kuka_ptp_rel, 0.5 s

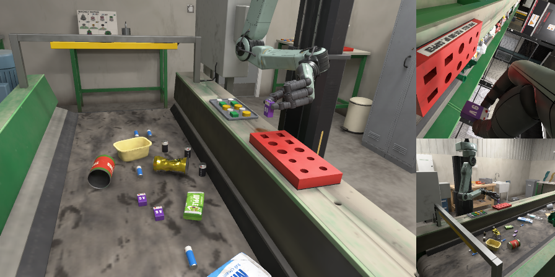R joints -105 -25 123 -70 -70 -3, 239 321 334, 94 -1 -33, 1 100 -1, 12, tips 20 33 149, 21 74 150, 8 54 76, -13 52 67. Torso joints 791. Base. Camera 681 1051 590, -30 -86 -41, -95 30 5

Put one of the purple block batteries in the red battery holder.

PTP_REL {A1 0.61, A2 0.20, A3 -7.26, A4 -2.62, A5 2.70, A6 7.01}
GRIP(0.6)
